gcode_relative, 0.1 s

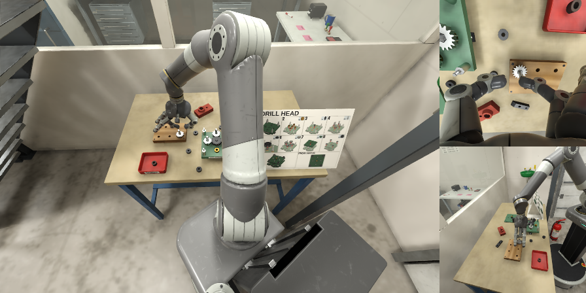R 592 -80 114, 0 6 -100, 56 83 5, 21, tips 0 -24 158, 30 124 157, 0 21 160, -30 125 157. Base. Head -36 55. Camera -1 114 795, 46 -34 -82, -59 -81 0

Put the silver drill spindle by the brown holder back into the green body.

G91 G1 X7.7 Y2.8 Z-7.2 A0.0 B0.0 C0.0 S21.6
